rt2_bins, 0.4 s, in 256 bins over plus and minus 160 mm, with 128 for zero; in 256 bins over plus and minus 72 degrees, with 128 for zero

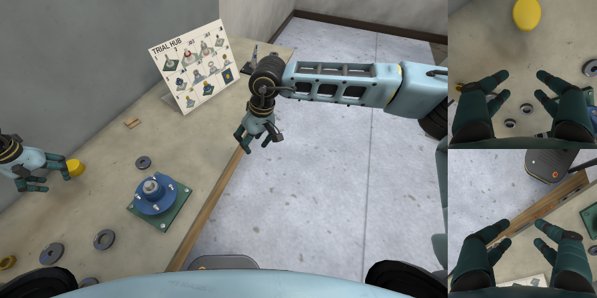R 454 -96 181, 0 0 -100, -43 90 0, 38, tips 19 -27 131, 19 27 131, -19 28 131, -19 -27 132. L 367 502 132, 1 0 -100, 60 -80 1, 42, tips 19 29 131, 19 -29 131, -19 -29 131, -19 29 131. Base. Camera 126 1 620, 57 -1 -82, -2 -100 0

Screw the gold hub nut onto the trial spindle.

0 128 128 128 128 128 128 168 128 128 128 128 128 128 128 128 128 128 128 128 65 165 110 128 128 172 158 128 128 128 128 128 128 128 128 128 128 128 128 128 128 128
